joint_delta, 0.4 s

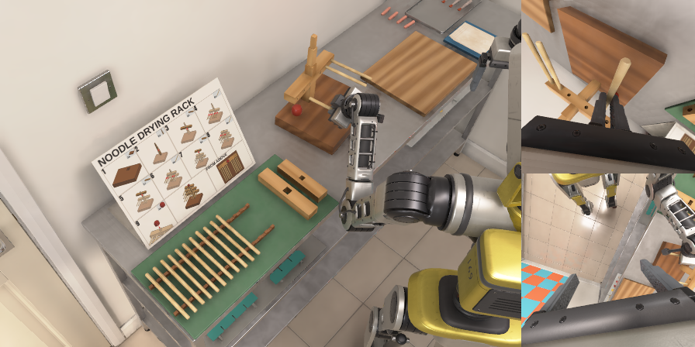R joints 117 4 -68 81 -64 115 -92, 340 29 445, 0 0 -100, 0 100 0, 110. L joints 19 12 10 115 -7 -96 58, 496 384 144, 57 35 -75, -81 41 -42, 9. Torso joints 477. Base. Camera -570 426 1253, 58 10 -81, 17 -99 0

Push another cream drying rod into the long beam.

L624453425307433601586491 B500500500
